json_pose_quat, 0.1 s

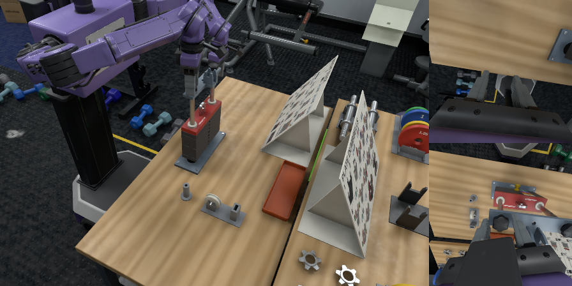R 520 -87 1080, 0 0 -100, -32 95 0, 46. L 439 278 891, 0 0 -100, 0 -100 0, 47. Base. Camera 923 -804 1631, -29 66 -69, 90 44 5
{"right": {"position": [0.520, -0.087, 1.080], "rotation": [0.001, 0.163, -0.987, 0.000], "gripper": 0.046}, "left": {"position": [0.439, 0.278, 0.891], "rotation": [0.000, 1.000, 0.000, -0.001], "gripper": 0.047}, "base": [0.000, 0.000, 0.000]}

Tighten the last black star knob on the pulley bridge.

{"right": {"rotation": [0.001, 0.435, -0.901, 0.000]}}
